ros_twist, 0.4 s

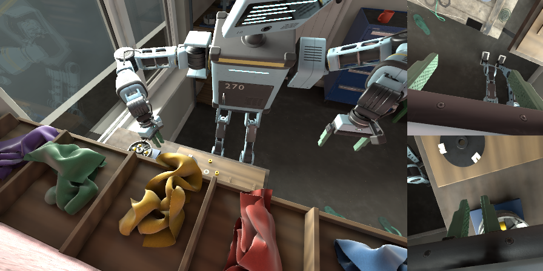R 411 -363 951, 9 29 -95, 98 -21 3, 19. L 432 340 1122, 0 0 -100, 0 -100 0, 110. Base. Camera 940 -54 1685, -63 -12 -76, -18 98 -1

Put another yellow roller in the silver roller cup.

right_twist: {linear: {x: -0.022, y: 0.225, z: -0.003}, angular: {x: 0.49, y: -0.11, z: -0.08}}
right_gripper: {position: 0.019}
left_twist: {linear: {x: 0.000, y: 0.000, z: 0.000}, angular: {x: 0.00, y: 0.00, z: 0.00}}
left_gripper: {position: 0.110}
cmd_vel: {linear: {x: 0.000, y: 0.000}, angular: {z: 0.000}}
